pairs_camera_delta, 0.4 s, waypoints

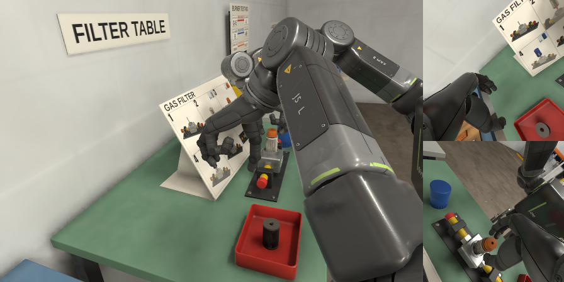R 181 -32 790, 5 91 42, 100 -4 -2, 39, tips 15 20 124, 24 74 125, 6 74 125, -10 40 65, -21 39 59. L 39 38 490, 6 91 42, 88 15 -44, 60, tips 15 -10 124, 24 -84 125, 7 -84 125, -10 -40 66, -21 -39 60. Base. Camera 459, -5 -91 -42

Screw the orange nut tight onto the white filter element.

R: position x=+0 y=+0 z=+0 rotation rx=-2.9 ry=-46.5 rz=-21.5 grip=+1 thumb thumb_x=+0 thumb_y=+0 thumb_z=+0 index index_x=+0 index_y=+0 index_z=+0 ring ring_x=+0 ring_y=+0 ring_z=+0 little little_x=+0 little_y=+0 little_z=-1 | L: position x=+0 y=+0 z=+0 thumb thumb_x=+0 thumb_y=+0 thumb_z=+0 index index_x=+0 index_y=+0 index_z=+0 middle middle_x=+0 middle_y=+0 middle_z=+0 ring ring_x=+0 ring_y=+0 ring_z=-1 little little_x=+0 little_y=+0 little_z=+0 | base forward=+0 left=+0 turn_left=+0.0
